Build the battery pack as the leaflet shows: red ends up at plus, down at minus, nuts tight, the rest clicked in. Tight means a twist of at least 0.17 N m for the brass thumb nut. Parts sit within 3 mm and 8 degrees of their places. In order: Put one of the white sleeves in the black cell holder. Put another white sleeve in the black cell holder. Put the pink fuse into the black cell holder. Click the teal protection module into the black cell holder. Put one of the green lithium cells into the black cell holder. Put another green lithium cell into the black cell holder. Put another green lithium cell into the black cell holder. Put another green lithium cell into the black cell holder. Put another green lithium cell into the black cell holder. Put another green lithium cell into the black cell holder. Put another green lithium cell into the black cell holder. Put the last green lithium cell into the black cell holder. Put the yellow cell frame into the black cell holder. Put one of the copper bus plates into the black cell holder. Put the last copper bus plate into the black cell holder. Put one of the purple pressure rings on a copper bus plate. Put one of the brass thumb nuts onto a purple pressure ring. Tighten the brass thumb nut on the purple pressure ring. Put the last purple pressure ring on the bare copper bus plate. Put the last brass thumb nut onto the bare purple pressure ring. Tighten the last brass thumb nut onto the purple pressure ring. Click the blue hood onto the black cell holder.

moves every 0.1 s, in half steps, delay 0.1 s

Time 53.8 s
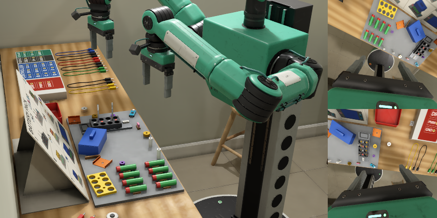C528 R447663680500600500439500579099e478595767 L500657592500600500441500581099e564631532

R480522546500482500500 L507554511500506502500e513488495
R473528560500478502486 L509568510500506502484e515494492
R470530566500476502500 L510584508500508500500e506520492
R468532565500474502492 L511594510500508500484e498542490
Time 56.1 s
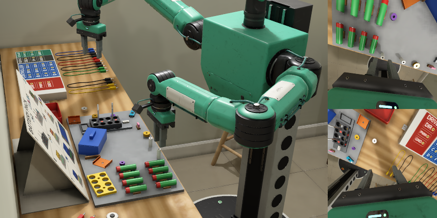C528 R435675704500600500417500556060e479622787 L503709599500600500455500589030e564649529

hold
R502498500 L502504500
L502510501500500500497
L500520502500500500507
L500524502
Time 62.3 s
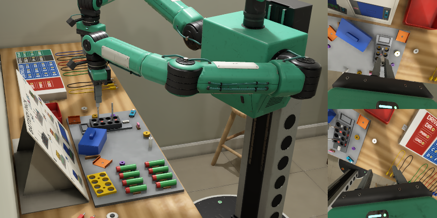C528 R435675704500600500417500556060e479621787 L447695646500600500468500595012e520643587

L501512498
L502510500
L504510499
L504510499
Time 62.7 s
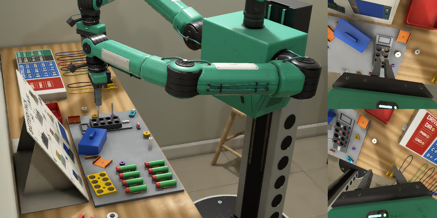C528 R435675704500600500417500556060e479621787 L447698646500600500468500595012e520644587

L503508497
L501508498
L502508500
L502508500
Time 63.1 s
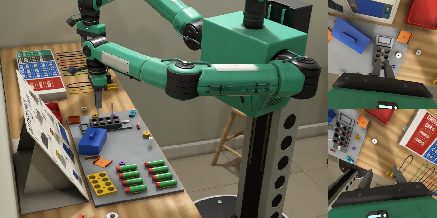C528 R435675704500600500417500556060e479621787 L447700646500600500468500595012e520646586

L504510499
L504510499
L504510499
L504510499
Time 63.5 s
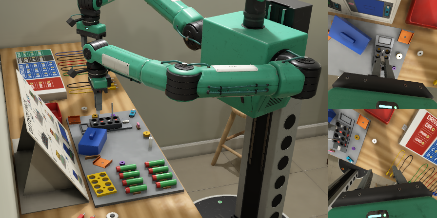C528 R435675704500600500417500556060e479621787 L447703646500600500468500595012e520647586

L504510501
L504510501
L504510499
L504508499
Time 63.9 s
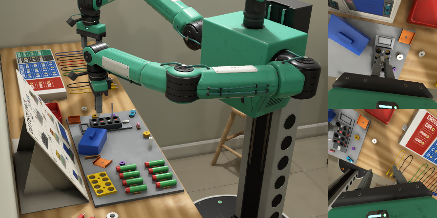C528 R435675704500600500417500556060e479621787 L448705646500600500468500595012e520648586

L504508499
L504508499
L504510499
L504510499
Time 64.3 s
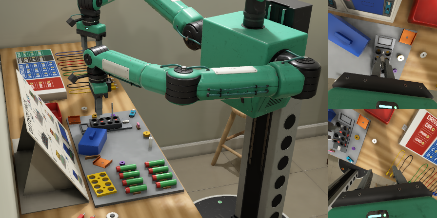C528 R435675704500600500417500556060e479621787 L448708646500600500468500595012e520649586

L504510499
L504508499
L504504499
L504502501
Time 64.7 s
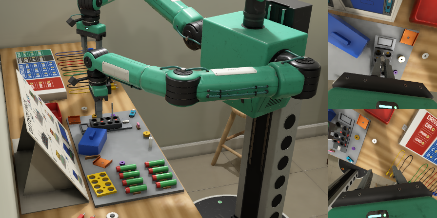C528 R435675704500600500417500556060e479621787 L448710646500600500468500595012e520651586

L504502501
L504502501
hold
hold
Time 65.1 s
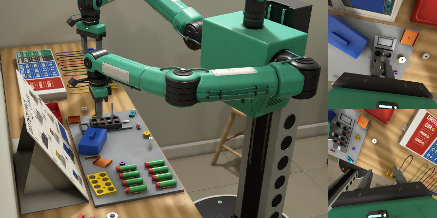C528 R435675704500600500417500556060e479621787 L448711646500600500468500595012e520651586

L504500501500500500514
L504500501500500500512
hold
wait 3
L502490500
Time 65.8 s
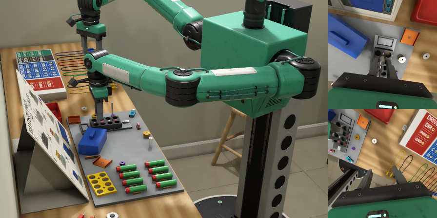C528 R435675704500600500417500556060e479621787 L448711646500600500468500595024e520651586

L502480500
L502464500
L500450500
L502432500
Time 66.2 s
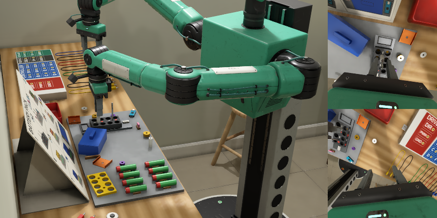C528 R435675704500600500417500556060e479621787 L448706646500600500468500595024e520649586

L509424496
L531438483500498500500
L556458466500496500500
L576488456500494500500
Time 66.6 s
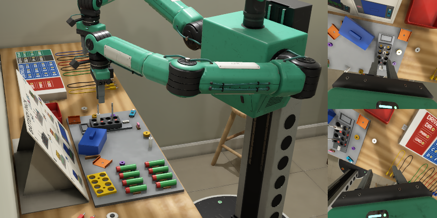C528 R435675704500600500417500556060e479621787 L451693644499600500467500594024e521642584

L585510450500492500500
L591520448500492498500
L591520448500492498500
L591522448501492498500
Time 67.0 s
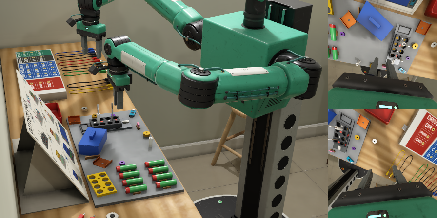C528 R435675704500600500417500556060e479621787 L469694633499600499462500593024e529641565

L592524446501492498500
L588524447500494498500
L579522453500494500500e552506441
L564528465
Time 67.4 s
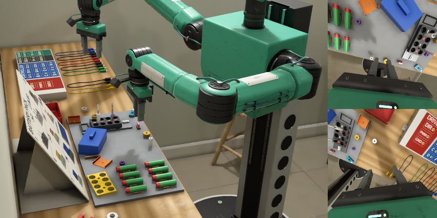C528 R435675704500600500417500556060e479622787 L487699622499600500458500591024e541643549

L547534475500496498500
L529544485
L515548492
L507550496
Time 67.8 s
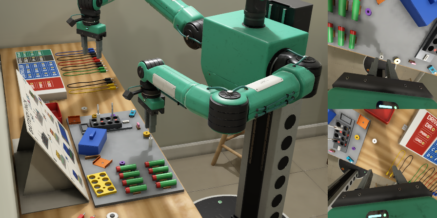C528 R435675704500600500417500556060e478621787 L495708617500600500455500590024e548646541

L505548497
L503536497
L502522500
hold
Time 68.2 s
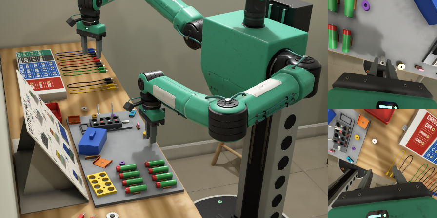C528 R435675704500600500417500556060e478621787 L495717616500600500455500590024e548652541

hold
hold
L504498499500500500476
hold
hold
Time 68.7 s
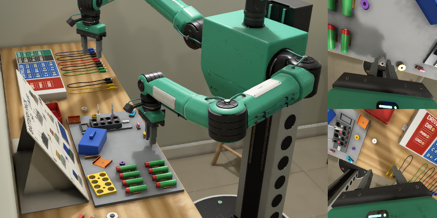C528 R435675704500600500417500556060e478621787 L496717617500600500455500590013e548653541

hold
hold
hold
L501492498
L501484498
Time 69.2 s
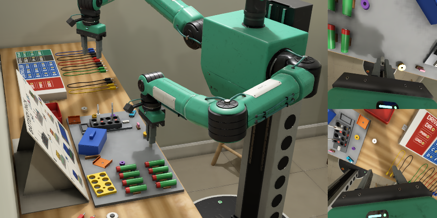C528 R435675704500600500417500556060e478621787 L496717617500600500456500590011e548653541

L501470498
L502460500
L497444503
L488436509500502502500
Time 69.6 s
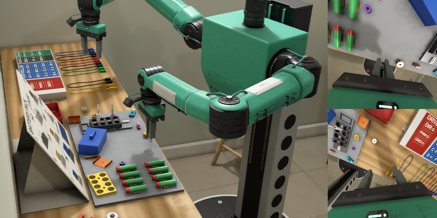C528 R435675704500600500417500556060e478621787 L495711616500600500455500590011e549650540

L463440525500504500500
L440450541500508500500
L427458550500510500500
L427462550500510502500
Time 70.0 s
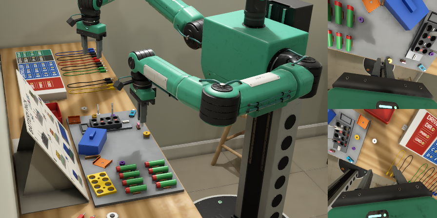C528 R435675704500600500417500556060e478621787 L486699622500600500459500591011e543644547

L428460545500510502500
L432460544500510502500
L438466553500508502500
L443474565500506502500
